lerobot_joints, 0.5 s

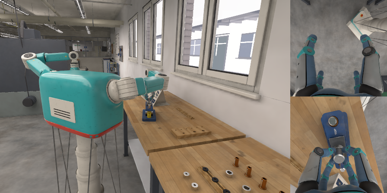R joints 85 29 -65 60 -94 96 164, 564 -126 153, -3 1 -100, 45 89 -1, 23, tips 0 -19 123, 19 0 124, 0 17 123, -17 0 123. L joints 67 109 -45 129 -63 95 -48, 291 402 277, 0 0 -100, 0 -100 0, 126, tips 0 73 123, 73 0 123, 0 -73 123, -73 0 123. Torso joints 498. Base. Camera -608 -738 529, 84 47 -26, 49 -87 1
{"right_j1.pos": 84.6, "right_j2.pos": 28.8, "right_j3.pos": -64.9, "right_j4.pos": 60.1, "right_j5.pos": -93.8, "right_j6.pos": 96.0, "right_j7.pos": 163.9, "right_grip.pos": 18, "right_thumb_x.pos": 0.0, "right_thumb_y.pos": -18.6, "right_thumb_z.pos": 122.5, "right_index_x.pos": 19.4, "right_index_y.pos": 0.0, "right_index_z.pos": 123.8, "right_middle_x.pos": 0.0, "right_middle_y.pos": 17.4, "right_middle_z.pos": 123.0, "right_ring_x.pos": -16.6, "right_ring_y.pos": 0.0, "right_ring_z.pos": 122.5, "left_j1.pos": 66.8, "left_j2.pos": 109.1, "left_j3.pos": -44.8, "left_j4.pos": 128.8, "left_j5.pos": -62.6, "left_j6.pos": 94.8, "left_j7.pos": -48.1, "left_grip.pos": 100, "left_thumb_x.pos": 0.0, "left_thumb_y.pos": 72.7, "left_thumb_z.pos": 123.1, "left_index_x.pos": 72.8, "left_index_y.pos": 0.0, "left_index_z.pos": 123.1, "left_middle_x.pos": 0.0, "left_middle_y.pos": -72.8, "left_middle_z.pos": 123.1, "left_ring_x.pos": -72.8, "left_ring_y.pos": 0.0, "left_ring_z.pos": 123.1, "t1.pos": 498.2, "forward.pos": 0.0, "left.pos": 0.0, "turn_left.pos": 0.0}

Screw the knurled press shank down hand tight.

{"right_j1.pos": 84.6, "right_j2.pos": 28.9, "right_j3.pos": -64.9, "right_j4.pos": 60.3, "right_j5.pos": -93.7, "right_j6.pos": 96.1, "right_j7.pos": 164.0, "right_grip.pos": 30, "right_thumb_x.pos": 0.0, "right_thumb_y.pos": -25.5, "right_thumb_z.pos": 123.0, "right_index_x.pos": 25.9, "right_index_y.pos": 0.0, "right_index_z.pos": 123.6, "right_middle_x.pos": 0.0, "right_middle_y.pos": 26.1, "right_middle_z.pos": 123.0, "right_ring_x.pos": -25.2, "right_ring_y.pos": 0.0, "right_ring_z.pos": 122.4, "left_j1.pos": 66.8, "left_j2.pos": 109.1, "left_j3.pos": -44.8, "left_j4.pos": 128.8, "left_j5.pos": -62.6, "left_j6.pos": 94.8, "left_j7.pos": -48.2, "left_grip.pos": 100, "left_thumb_x.pos": 0.0, "left_thumb_y.pos": 72.7, "left_thumb_z.pos": 123.1, "left_index_x.pos": 72.8, "left_index_y.pos": 0.0, "left_index_z.pos": 123.1, "left_middle_x.pos": 0.0, "left_middle_y.pos": -72.8, "left_middle_z.pos": 123.1, "left_ring_x.pos": -72.8, "left_ring_y.pos": 0.0, "left_ring_z.pos": 123.1, "t1.pos": 498.2, "forward.pos": 0.0, "left.pos": 0.0, "turn_left.pos": 0.0}
